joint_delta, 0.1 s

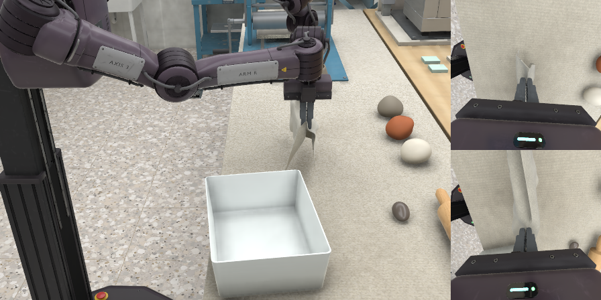R joints 56 -19 3 38 -69 -103 172, 612 14 159, 0 1 -100, 100 1 0, 2. L joints 98 24 -118 63 -70 18 40, 610 211 151, 0 -1 -100, 100 -1 0, 2. Torso joints 848. Camera 516 -1153 721, -8 88 -48, 100 7 -5

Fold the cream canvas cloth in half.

R500502497500501498501498 L500499497498498497500498
